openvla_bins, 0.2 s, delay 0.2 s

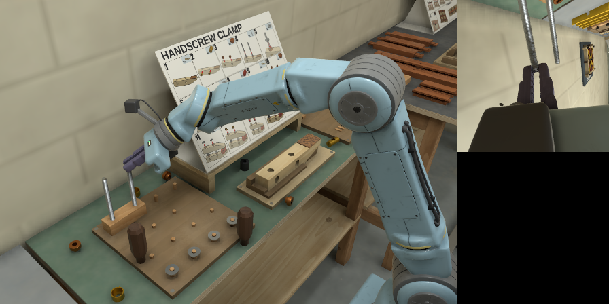R -206 22 863, -81 56 17, 20 54 -81, 8. Base. Camera 665, 0 -82 -57

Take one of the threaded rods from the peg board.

128 116 119 128 128 128 0 128 128 128
